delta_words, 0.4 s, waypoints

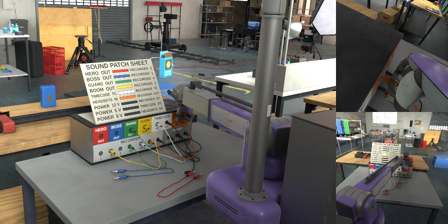R 92 618 1927, -31 94 16, 75 14 65, 0, tips 19 38 103, 19 57 104, 7 32 70, -8 29 64, -17 31 57. Base. Camera 751, 1 28 96, 100 -4 0

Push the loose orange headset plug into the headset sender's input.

R left 2 away 2 tipaway 0t501508494i502491494m500500500r500500500l501500501 B500500500
